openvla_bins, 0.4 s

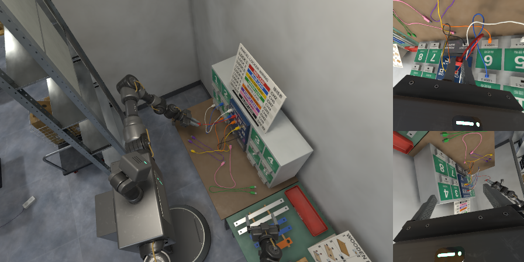R 303 410 1170, 2 -43 90, -99 8 6, 110. L 4 -49 1641, 80 35 49, 9 -87 49, 15. Base. Camera 1643, -10 -49 -86

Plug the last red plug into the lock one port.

128 128 128 128 128 128 255 116 71 156 126 108 105 0 128 128 128
